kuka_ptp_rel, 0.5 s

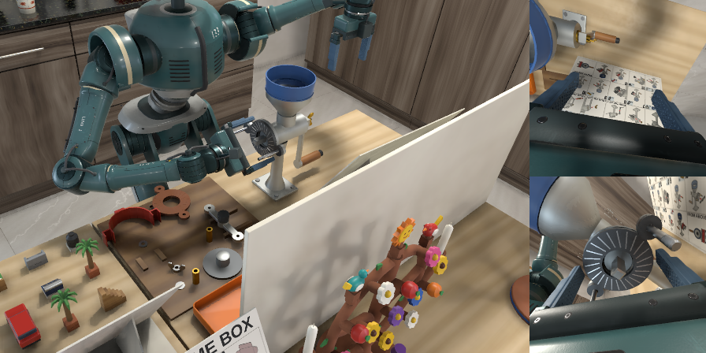R joints 35 40 -45 110 -53 44 -28, 409 0 976, 0 100 0, 77 0 -64, 108. L joints 128 47 -97 88 116 -111 44, 440 265 1150, 0 0 -100, 0 100 0, 110. Torso joints 330. Base. Camera 1192 -697 1682, -58 54 -62, 64 77 7

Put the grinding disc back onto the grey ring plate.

R: PTP_REL {A1 -1.01, A2 1.46, A3 1.51, A4 0.14, A5 1.53, A6 1.34, A7 -1.07}
R: GRIP(107.7)
